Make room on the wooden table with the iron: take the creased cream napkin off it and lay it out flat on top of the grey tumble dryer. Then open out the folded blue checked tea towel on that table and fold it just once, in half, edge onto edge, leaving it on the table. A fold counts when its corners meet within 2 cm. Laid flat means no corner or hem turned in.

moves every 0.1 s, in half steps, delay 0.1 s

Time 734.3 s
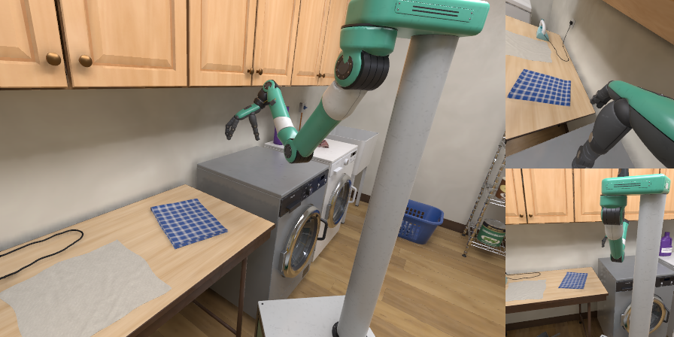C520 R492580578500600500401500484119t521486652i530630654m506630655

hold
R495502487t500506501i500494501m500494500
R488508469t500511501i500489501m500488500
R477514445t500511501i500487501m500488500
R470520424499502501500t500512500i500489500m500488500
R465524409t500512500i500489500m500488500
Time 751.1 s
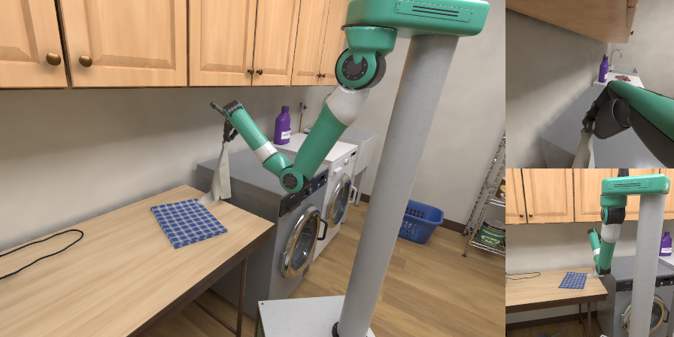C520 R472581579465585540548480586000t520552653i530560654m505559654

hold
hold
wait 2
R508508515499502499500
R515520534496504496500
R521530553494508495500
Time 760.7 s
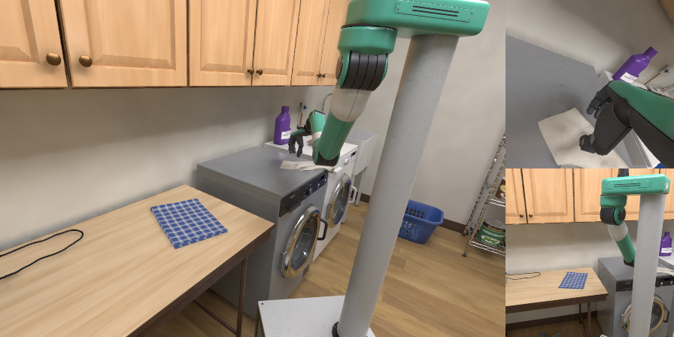C520 R568612638500600502455499590050t522523653i529594654m506594655

R463502493497478500500
R474500495499484501500
hold
hold
R500500500500500500500
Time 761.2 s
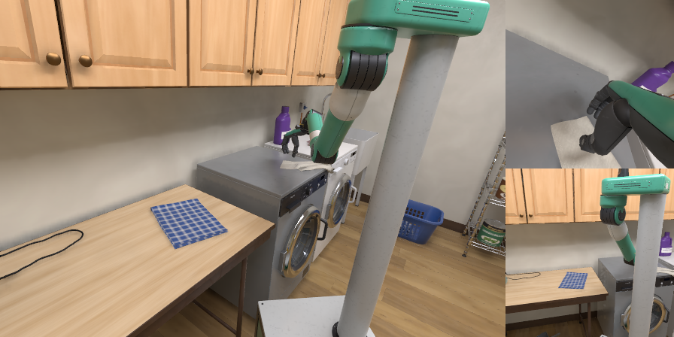C520 R562613637500600500444499583050t522523653i529594654m506594655

hold
R500502497t500503500i500498500m500497500
R500518494500504500500t500505500i500495500m500495500
R495536490499506499500
R493548487499508499500i500499500m500499500
R492554485500510500500t500511498i500494499m500496499
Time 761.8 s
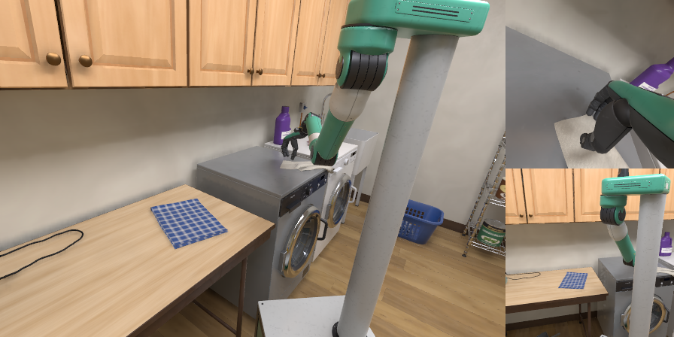C520 R561620635500600500448501585041t522527653i529589654m506589655

R494550486500508500500t500502500i500499500m500499500
R495538490500506500500t500507499i500494499m500496499
R498528496t500495501i500502501m500501500
R500520500
R500510500
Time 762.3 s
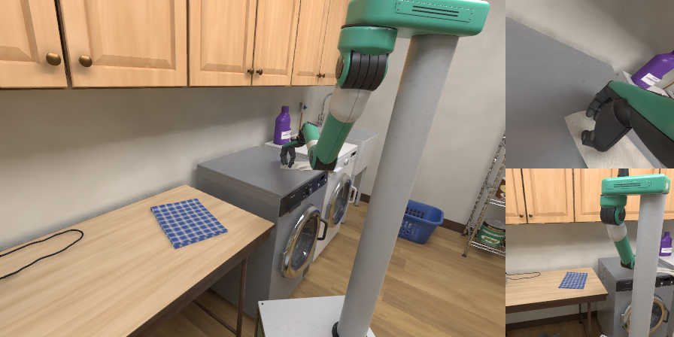C520 R560629633500600500452500588034t522531653i529585654m506587654

Rt499496501i501504501m500502501
Rt499496501i501504501m500502501
Rt499495501i501505501m500502501
Rm500502501
Rt499494500i500505500
R506512500500502500500m500502501
R521510506500510500500t499494500
R540510513499518499500m500503501
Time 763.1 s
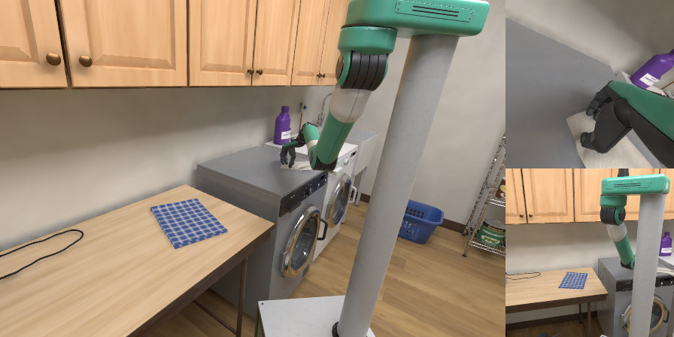C520 R562629634500600500455499589040t522528653i530590654m506588654

R554510518499524499500
R561508522499528499500t499502500i500499500m500500501
R564508525499530499500t500507500i500496500m500498500
R563508524500530500500t501513498i500493499m500496499
R563508521500530500500i500493499m500497499
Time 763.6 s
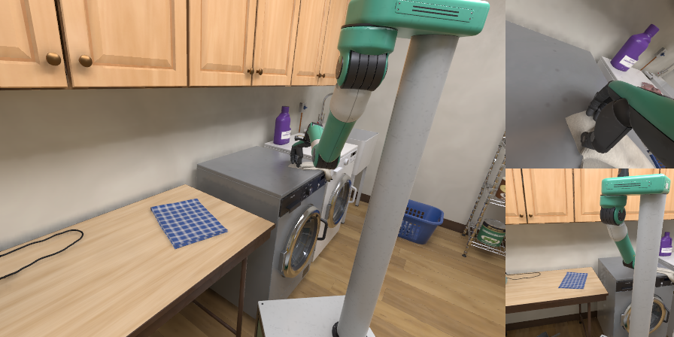C520 R577629641499600500479500598032t522533652i530586654m506585654

R564508522499528499500t500505499i500496499m500497500
R564506522500518497500t499499501i500500501m500499501
R563506521500508497500t499497501i500503501
R563508518t499497501
R561508517500502500500i500502501m500500501
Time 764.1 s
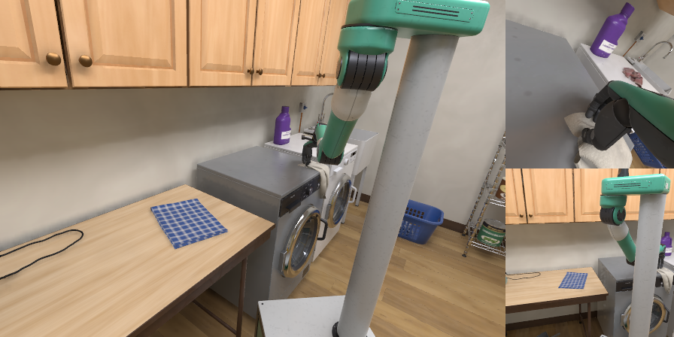C520 R594629647500600500493500600024t523537652i530582654m506582653

R563508515t499497501
R563510515499502499500
R554510513
R541510509
R523510502
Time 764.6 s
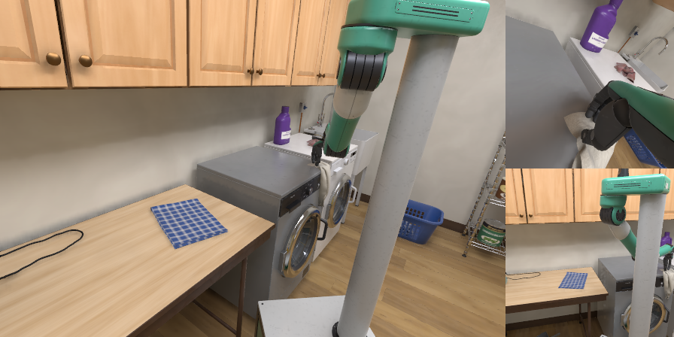C520 R609629651500600500495500600026t523535653i530582654m506581654

hold
R503510497
hold
hold
hold
